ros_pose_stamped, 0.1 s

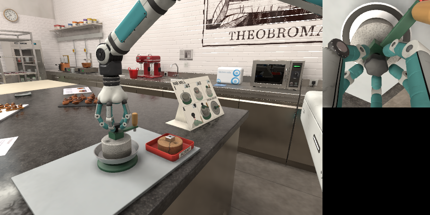R 719 -3 164, 0 0 -100, -91 42 0, 43, tips 0 -29 147, 29 -9 147, 17 24 146, -17 25 147, -28 -9 146. Camera 229 457 411, 51 -82 -27, -85 -53 -1
pose: {position: {x: 0.7186, y: -0.0026, z: 0.1639}, orientation: {x: 0.540, y: -0.841, z: 0.001, w: 0.001}}
gripper: {position: 0.0433}
thumb: {thumb_x: 0.0000, thumb_y: -0.0295, thumb_z: 0.1465}
index: {index_x: 0.0286, index_y: -0.0090, index_z: 0.1468}
middle: {middle_x: 0.0172, middle_y: 0.0239, middle_z: 0.1461}
ring: {ring_x: -0.0173, ring_y: 0.0246, ring_z: 0.1468}
little: {little_x: -0.0283, little_y: -0.0095, little_z: 0.1465}

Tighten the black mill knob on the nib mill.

pose: {position: {x: 0.7181, y: -0.0028, z: 0.1639}, orientation: {x: 0.573, y: -0.820, z: 0.001, w: 0.001}}
thumb: {thumb_x: 0.0000, thumb_y: -0.0291, thumb_z: 0.1464}
index: {index_x: 0.0286, index_y: -0.0091, index_z: 0.1471}
middle: {middle_x: 0.0173, middle_y: 0.0239, middle_z: 0.1460}
ring: {ring_x: -0.0171, ring_y: 0.0245, ring_z: 0.1468}
little: {little_x: -0.0281, little_y: -0.0096, little_z: 0.1465}
